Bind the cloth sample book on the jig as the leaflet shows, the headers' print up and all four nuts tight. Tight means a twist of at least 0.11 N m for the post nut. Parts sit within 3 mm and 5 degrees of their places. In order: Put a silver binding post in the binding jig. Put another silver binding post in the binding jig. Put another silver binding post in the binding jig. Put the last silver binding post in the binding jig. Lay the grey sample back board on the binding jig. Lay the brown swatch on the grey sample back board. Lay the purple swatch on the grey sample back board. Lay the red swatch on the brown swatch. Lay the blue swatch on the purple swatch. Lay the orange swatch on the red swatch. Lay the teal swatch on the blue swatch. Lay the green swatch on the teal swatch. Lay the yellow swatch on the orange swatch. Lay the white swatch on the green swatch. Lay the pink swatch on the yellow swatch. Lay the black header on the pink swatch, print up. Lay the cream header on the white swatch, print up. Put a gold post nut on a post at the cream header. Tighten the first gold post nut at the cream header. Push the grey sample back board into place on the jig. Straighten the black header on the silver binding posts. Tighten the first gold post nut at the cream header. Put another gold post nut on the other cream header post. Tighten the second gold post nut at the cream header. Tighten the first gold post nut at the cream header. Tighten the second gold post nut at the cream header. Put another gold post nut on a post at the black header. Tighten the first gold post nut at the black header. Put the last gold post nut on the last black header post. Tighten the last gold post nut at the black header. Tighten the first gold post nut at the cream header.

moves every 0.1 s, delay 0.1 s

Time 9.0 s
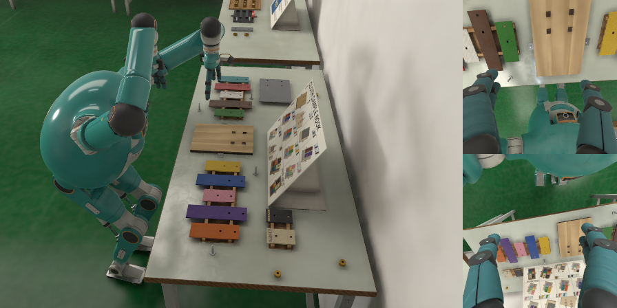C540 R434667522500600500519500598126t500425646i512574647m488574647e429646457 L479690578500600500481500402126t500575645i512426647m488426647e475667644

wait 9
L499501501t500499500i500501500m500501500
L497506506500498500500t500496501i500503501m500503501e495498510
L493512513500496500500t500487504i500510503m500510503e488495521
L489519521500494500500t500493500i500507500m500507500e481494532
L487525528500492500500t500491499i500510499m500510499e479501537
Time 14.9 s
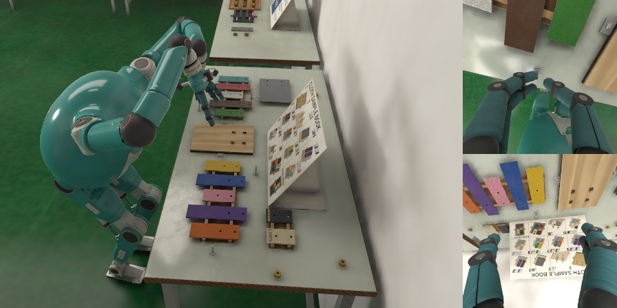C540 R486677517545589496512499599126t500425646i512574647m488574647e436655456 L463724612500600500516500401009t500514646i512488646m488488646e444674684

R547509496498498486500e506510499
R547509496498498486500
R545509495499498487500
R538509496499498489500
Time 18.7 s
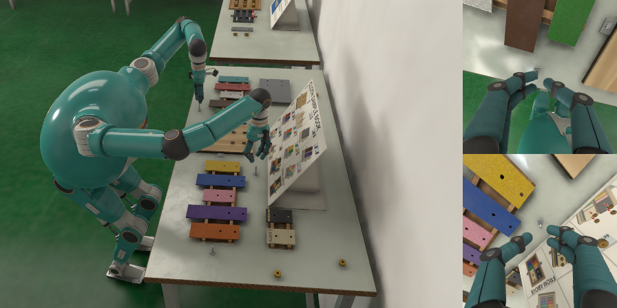C540 R520720508500600500576500566025t500478645i512520647m488520647e457680472 L463724612500600500516500401009t500514646i512488646m488488646e444674684

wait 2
L495504502
L490508504
R500500500 L493507504e495505504
L498506502e501508502
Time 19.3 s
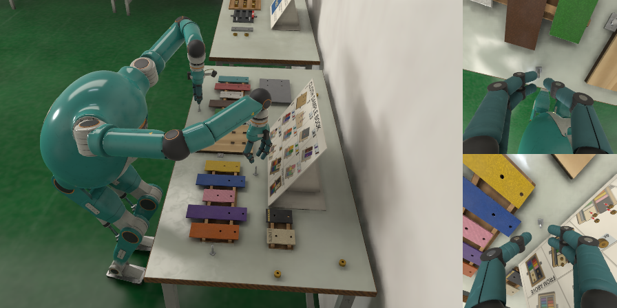C540 R520720508500600500576500566025t500478646i512521647m488521647e457680472 L461726613500600500516500401009t500514646i512488646m488488646e442674685

L500507500e505512500
L500508499e507516500
L500509500e509522500
L500509500e511527500
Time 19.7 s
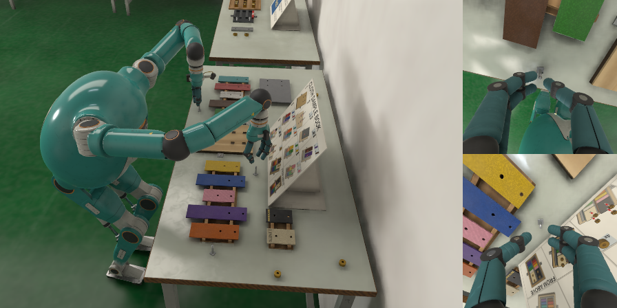C540 R520721508500600500575500566025t500478646i512521647m488521647e457680472 L460729613500600500516500401009t500514646i512488646m488488646e443679685

L500507500e511527499
L500505501e509525499
Le505514499
hold
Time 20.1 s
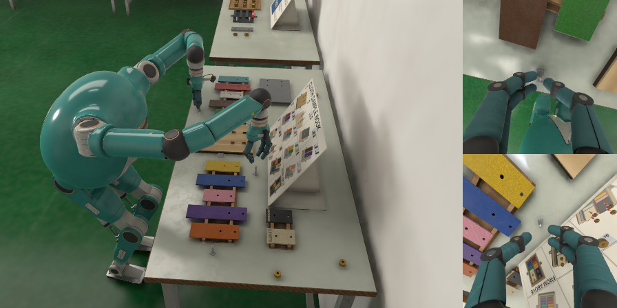C540 R520720508500600500576500566025t500478646i512521647m488521647e457680472 L461732613500600500516500401009t500514646i512488646m488488646e447690685

hold
hold
Lt500496500i500503500m500503500
Lt500495500i500504500m500504500
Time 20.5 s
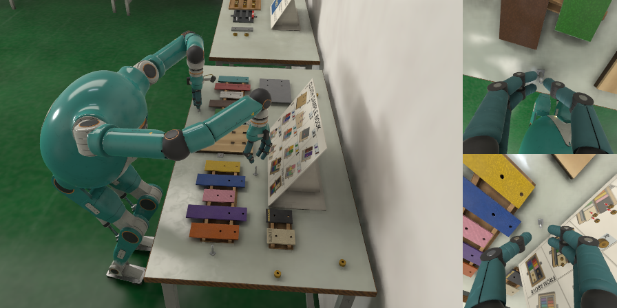C540 R520720508500600500576500566025t500478646i512521647m488521647e457680472 L460733613500600500516500401009t500514646i512488646m488488646e448691685

Lt500495500i500504500m500504500
Lt500495500i500504500m500504500
Lt500495500i500504500m500504500
Lt500499500i500501500m500499500
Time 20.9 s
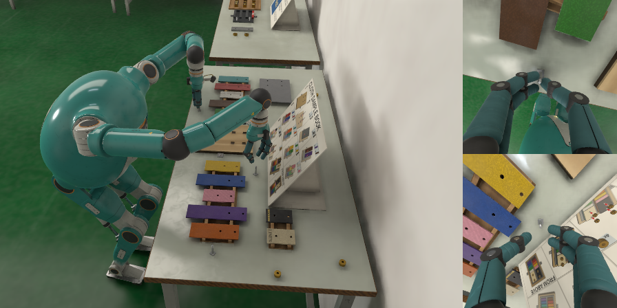C540 R520720508500600500576500566025t500478646i512521647m488521647e457679472 L460733613500600500516500401000t500509646i512491647m488492646e448691685

Lt500497498i500503498m500501499
Lt500494496i500505497m500503498
hold
Lt500495498i500506498
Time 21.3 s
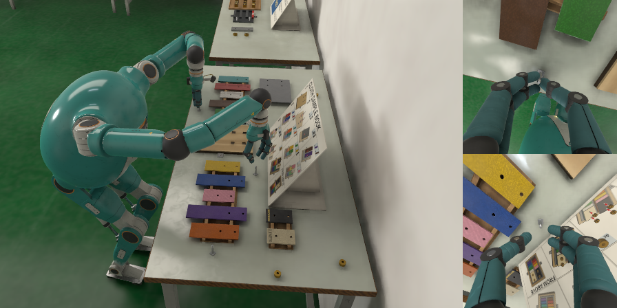C540 R520720508500600500576500566025t500478646i512521647m488521647e457679472 L460733613500600500516500401000t500507645i512492646m488494645e448691685

hold
Lm500502500
hold
hold
L500498500
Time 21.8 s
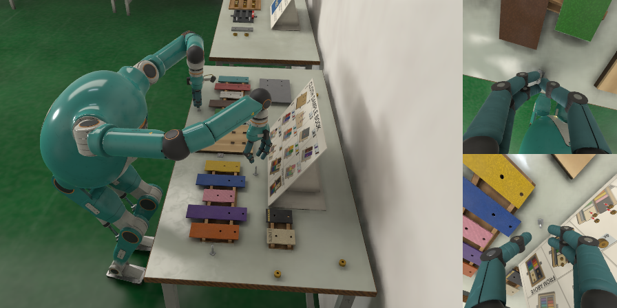C540 R520720508500600500576500566025t500478646i512521647m488521647e457679472 L460733613500600500516500401000t500507645i512492646m488496645e448691685

L500495500
L500494500
L500494499
L502492497
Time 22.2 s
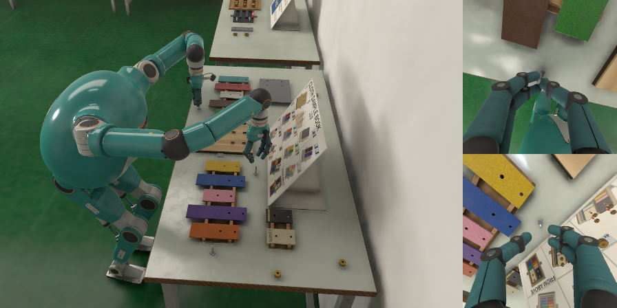C540 R520720508500600500576500566025t500478646i512521647m488521647e457679472 L460730613500600500516500401000t500507645i512492646m488496645e448690685

L505490495
L506490495
L505491495e510499492
L503494497e505498496
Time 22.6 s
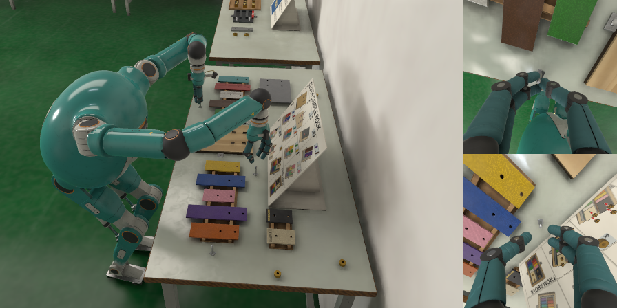C540 R520720508500600500576500566025t500478646i512521647m488521647e457679472 L462726611500600500516500401000t500507645i512492646m488496645e452692682

Re499499499 Le501498498
hold
hold
hold
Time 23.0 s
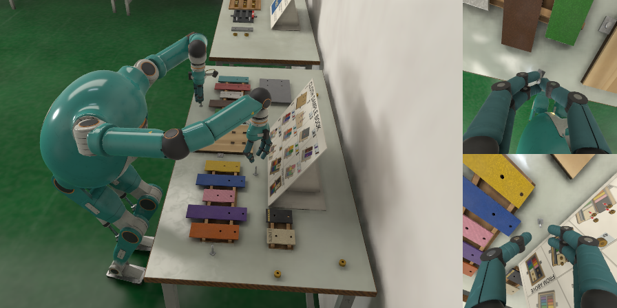C540 R520720508500600500576500566025t500478646i512521647m488521647e457679472 L463725611500600500516500401000t500507645i512492646m488496645e454691681

hold
Re499500500 L509499489501499499500e515500488
L518497479501497499500e527499477
L521496475502497499500e529495474
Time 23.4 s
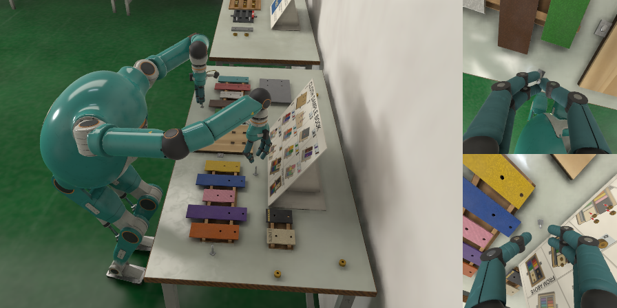C540 R520720508500600499575500566025t500478646i512521647m488521647e457679472 L465725608500600501517501401000t500507645i512492646m488496645e456691679

L520496475502497499500e525491475
Re500501500 L520497475501497499500i500507497e521490475
L521496475501497499500e517488475
L520496475501497499500e515485476
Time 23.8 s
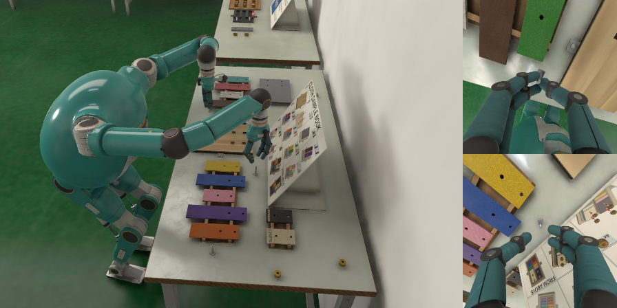C540 R520720508500600500575500566025t500478646i512521647m488521647e456678472 L475723596501600503522503402000t500507645i512492646m488496645e468688667

L519496476501496499500e513484477
L516498481e509486482
Re500501499 L513502485500498499500e505489487
L514506483501498500500e509497483
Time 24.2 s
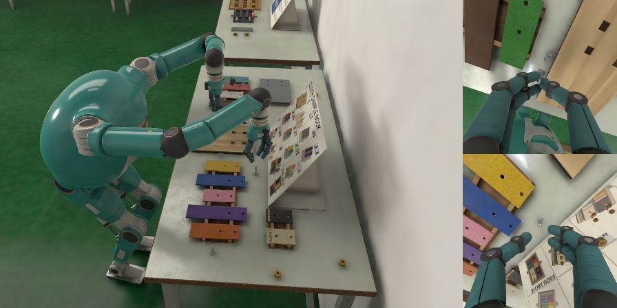C540 R520720508500600500576500566025t500478646i512521647m488521647e456678472 L482722587501600505526505404000t500507645i512492646m488496645e473681657

L518504479501497499500e511497478
L520504476501497499500e510492476
L519505476501497499500e510496475
L519505477501497499500e510501474
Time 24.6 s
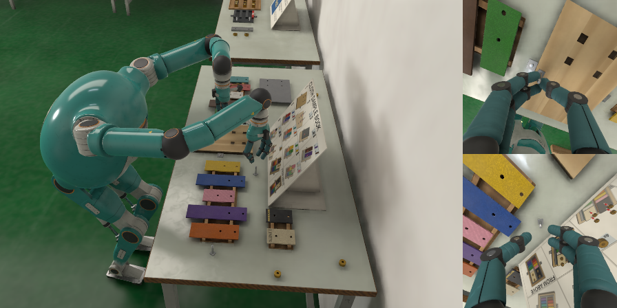C540 R520720508500600500576500566025t500478646i512521647m488521647e456679472 L490725578502600507530507405000t500507645i512492646m488496645e478679648

L519506477501497499500
L516504481501497499500
L511503486
L505502492500499499500
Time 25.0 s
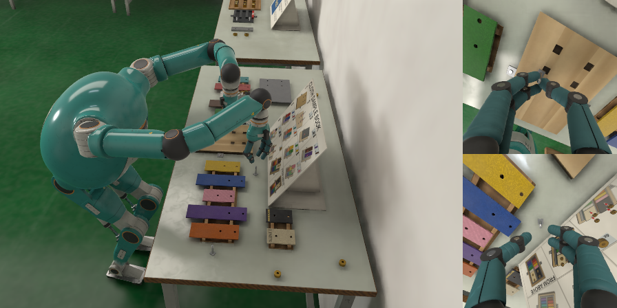C540 R520720508500600500576500566025t500478646i512521647m488521647e457679472 L498727568502600509535508407000t500507645i512492646m488496645e482680636

hold
L500500500
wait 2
L501501499
L502502499
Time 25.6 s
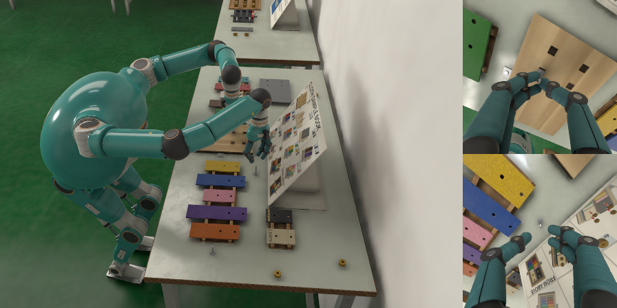C540 R520720508500600500576500566025t500478646i512521647m488521647e457679472 L499727567503600509535508407000t500507645i512492646m488496645e482680634

L502503499
L501503499
hold
L500502500
